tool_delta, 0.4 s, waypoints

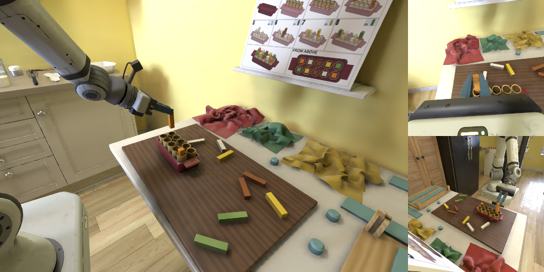R -118 241 580, 71 51 49, 57 0 -82, 14. Camera 404, 1 51 86, 100 -1 0

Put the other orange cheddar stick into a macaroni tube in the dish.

R482497509500500500496
